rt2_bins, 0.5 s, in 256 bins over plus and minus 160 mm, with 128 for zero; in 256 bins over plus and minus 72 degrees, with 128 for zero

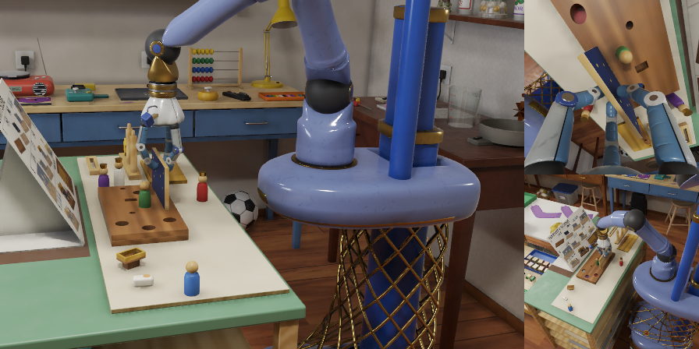R 455 22 118, 0 0 -100, 50 -87 0, 19, tips 0 -18 147, 15 9 146, -15 9 147. Base. Camera 696 1396 521, -31 -90 -29, -95 31 4

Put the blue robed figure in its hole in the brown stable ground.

0 128 132 149 128 128 128 183 128 120 128 135 132 128 121 133 128 128 128 128
